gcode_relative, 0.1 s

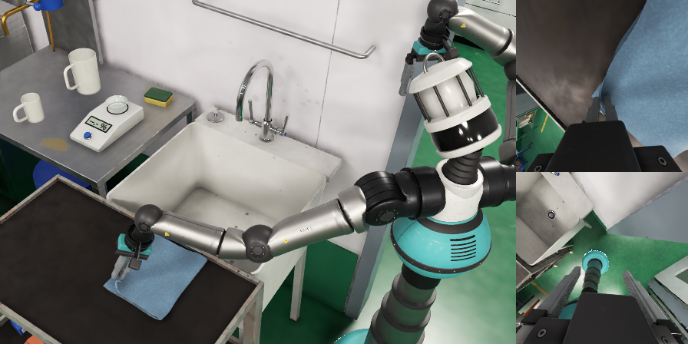R 334 -61 1287, 0 0 -100, 0 -100 0, 80. L 179 779 913, 5 43 -90, -8 -90 -43, 9. Camera -708 677 2072, 70 -21 -68, -24 -97 4

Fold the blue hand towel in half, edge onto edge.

T2 G91 G1 X0.0 Y0.0 Z0.0 A0.0 B0.0 C0.0 S6.6
